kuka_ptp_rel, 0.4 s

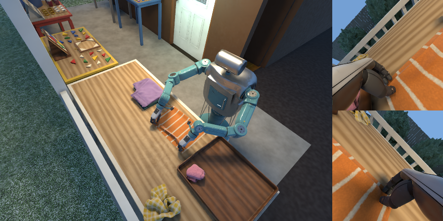R joints 90 21 -68 66 49 -67 37, 730 -138 819, 0 1 -100, 99 11 0, 12, tips 15 32 125, 21 59 126, 4 61 126. L joints 89 27 -69 76 45 -74 49, 708 167 822, -1 0 -100, -100 -4 1, 17, tips 15 -32 125, 21 -64 125, 4 -63 126. Torso joints 160. Base. Camera 1207 539 1970, -41 -48 -77, -79 61 4

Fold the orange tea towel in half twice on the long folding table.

R: GRIP(0.0)
R: SET_thumb({thumb_x 0.1, thumb_y 3.9, thumb_z -0.2})
R: SET_index({index_x 0.1, index_y -9.1, index_z -1.5})
R: SET_middle({middle_x -0.1, middle_y -7.0, middle_z -0.1})
L: GRIP(1.1)
L: SET_thumb({thumb_x 0.2, thumb_y -6.0, thumb_z 0.1})
L: SET_index({index_x 0.0, index_y 8.1, index_z 0.1})
L: SET_middle({middle_x 0.0, middle_y 7.7, middle_z 0.3})
